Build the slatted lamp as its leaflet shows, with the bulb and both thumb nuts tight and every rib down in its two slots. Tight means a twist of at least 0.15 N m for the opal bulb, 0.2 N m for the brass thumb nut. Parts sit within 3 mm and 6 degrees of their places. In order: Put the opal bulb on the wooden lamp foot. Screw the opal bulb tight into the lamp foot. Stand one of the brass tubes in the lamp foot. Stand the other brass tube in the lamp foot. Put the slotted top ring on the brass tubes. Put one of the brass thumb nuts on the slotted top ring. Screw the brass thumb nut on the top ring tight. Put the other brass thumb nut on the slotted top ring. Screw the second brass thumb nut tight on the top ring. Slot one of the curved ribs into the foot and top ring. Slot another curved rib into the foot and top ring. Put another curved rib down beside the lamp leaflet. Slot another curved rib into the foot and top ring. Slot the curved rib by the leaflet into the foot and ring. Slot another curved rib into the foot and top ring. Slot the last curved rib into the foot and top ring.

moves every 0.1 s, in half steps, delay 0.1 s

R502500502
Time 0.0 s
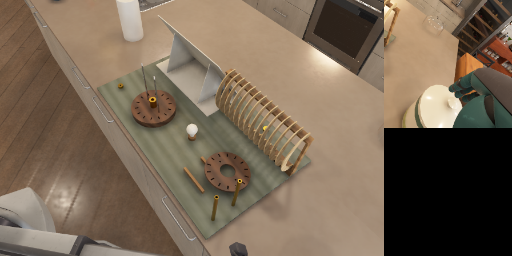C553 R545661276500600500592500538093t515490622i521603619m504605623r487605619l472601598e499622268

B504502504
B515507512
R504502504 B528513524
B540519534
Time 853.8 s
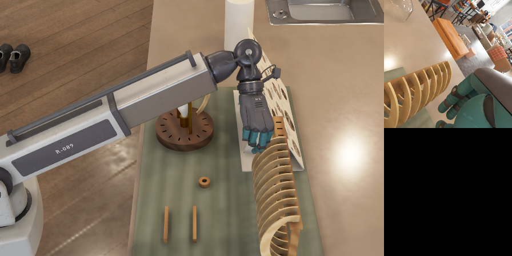C540 R537749519486599493532498405009t515536622i523559622m506560623r491531578l482532571e509707542

R539502421500516500500
R539502421498516501500
R540502418498516501500
R541506417498516501500
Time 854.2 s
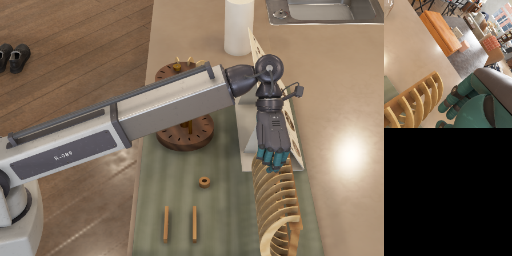C540 R545749502484599495521498402009t515535622i523559622m506560623r491531578l482532571e520707528

R541510419498518504500
R541516419500518507500
R541524419501520512500
R534532424502520513500
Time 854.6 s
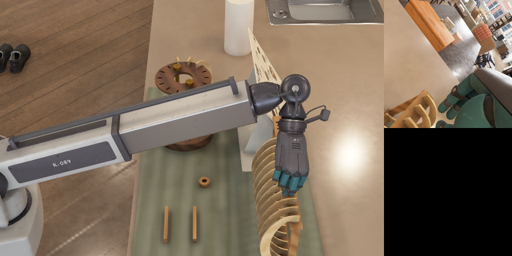C540 R554754483477597499505500400009t515535622i523559622m506560623r491531578l482532571e535710513

R521538451500514510500
R503540480500508507500
R495532496
R494518499
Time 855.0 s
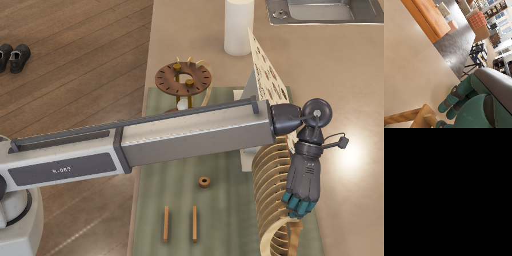C540 R555760478472596501500501400009t515535622i523559622m506560623r491531578l482532571e541716506

R498508501
hold
hold
R500500500
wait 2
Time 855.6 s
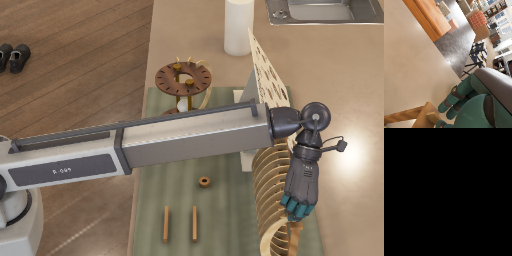C540 R555761479473596500500500400009t515535622i523559622m506560623r491531578l482532571e540717507

hold
hold
R500500500
R498500501
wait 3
R503500500
R504502499
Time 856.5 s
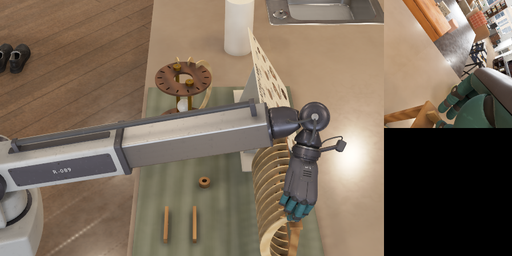C540 R555761479473596500500500400009t515535622i523559622m506560623r491531578l482532571e540717507

R503504500
R500508500
R500510500
R500510500500502500500
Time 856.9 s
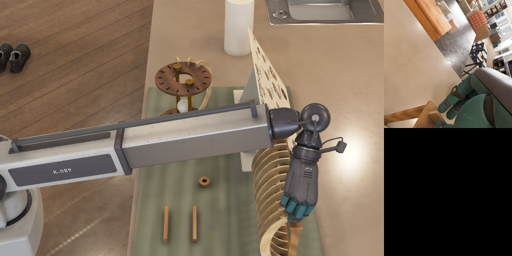C540 R555763479473596500500500400009t515535622i523559622m506560623r491531578l482532571e540719507

R497508500
R497506500
R500504500
hold
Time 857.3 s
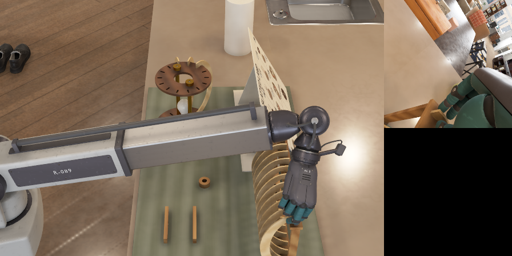C540 R554764479473596501499500400009t515535622i523559622m506560623r491531578l482532571e540720507

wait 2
R500500500t500503500i500502500m500497500
R498500501t500505500i501500500m500495500
hold
Rt500504500i500500501m500495500
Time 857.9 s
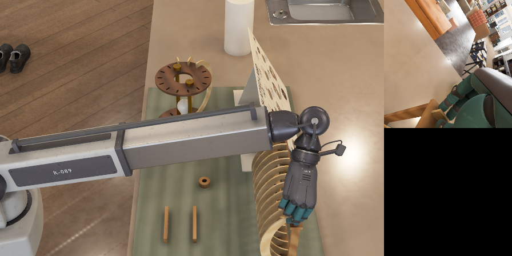C540 R554764479473596501499500400005t515538622i524560622m506556623r491531578l482532571e540720507

Rt500499500m500499500
Ri499499500
Ri500497499m500500499
Ri500496499
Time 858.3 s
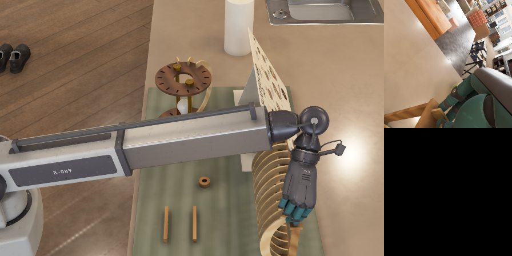C540 R554764479473596501499500400004t515538622i524558622m506556623r491531578l482532571e540720507

hold
Ri500502501
Ri500502501
Ri500501500
Ri500496499
Ri500497499
Ri500501500
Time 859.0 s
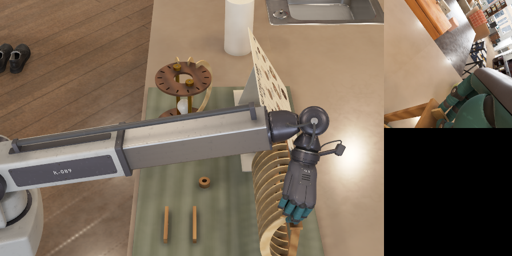C540 R554764479473596501499500400003t515538622i524556621m506556623r491531578l482532571e540720507

Rt500503499i500505501m500498499
Rt501508498i499502501m500496499r500500498l501500499
Rt501512496i499498500m500494498r500499496l501499496
Rt501512495i499496499m500493497l502499496
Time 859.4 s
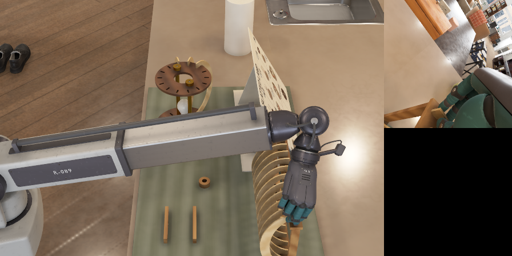C540 R554764479473596501499500400001t515540622i523558622m506555623r492531576l482532568e540720507

Rr500499496l502499496
R502500499t501511496i500498500m499492497r500499496l502500496
Rr500499496l501499496
Rr500499496l501499496
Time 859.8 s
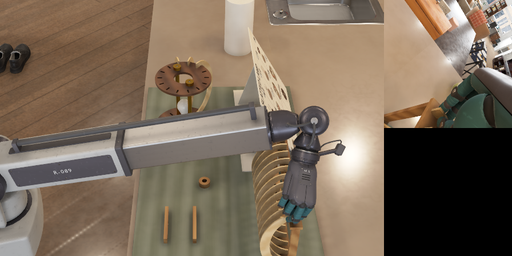C540 R554764479473596501499500400000t515541622i523557622m506555623r492530573l484531564e540720507

Rm499492496r500499496l500499496
R502498499
R502494499r500499496l500500497
R502490499r500499496
R500488500
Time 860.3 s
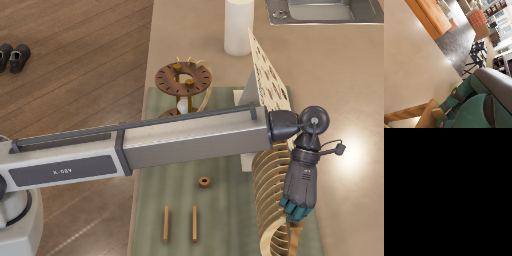C540 R554764479473596501499500400000t515540622i523557622m506554623r492528568l483530558e540719507

R500488500r500500496l500501499
R499488498
hold
hold
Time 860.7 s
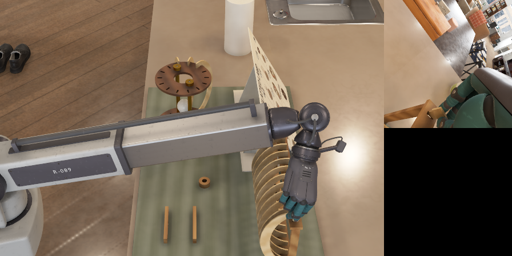C540 R554761479473596501499500400000t515541622i523557622m506554623r492528565l483531557e540717507

hold
R501492502
R500480500
R502472499
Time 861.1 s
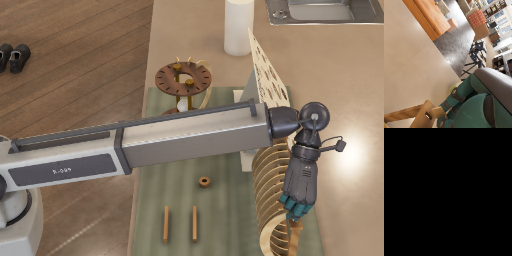C540 R554760479473596501499500400000t515541622i523558622m506554623r492528565l483531557e540716507

R502470499
R503472500
R501478502
R500488500
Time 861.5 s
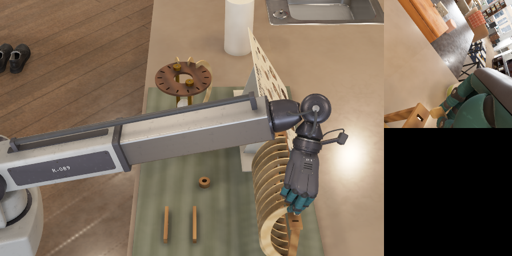C540 R554754479473596501499500400000t515541622i523558622m506554623r492528565l483531557e540711507

hold
R502500499
hold
hold
hold
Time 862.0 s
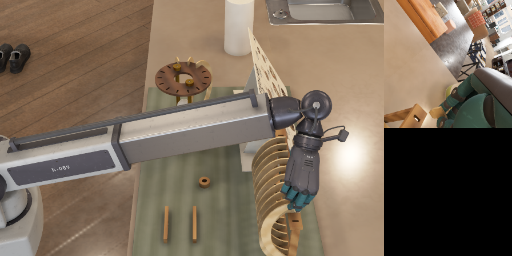C540 R554754479473596501499500400000t515541622i523558622m506554623r492528565l483531557e541710507

R493498500
R484496502
R468492500
R456488500498498501500
R442490502498494501500
